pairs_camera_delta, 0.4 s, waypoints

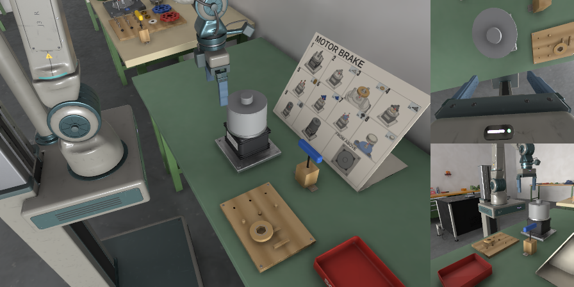R 3 -145 820, 8 71 70, 29 65 -70, 110. Base. Camera 737, -8 -71 -70

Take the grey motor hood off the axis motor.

position x=+42 y=-12 z=+15 rotation rx=-0.4 ry=-3.7 rz=-3.7 grip=-40 | base forward=+0 left=+0 turn_left=+0.0
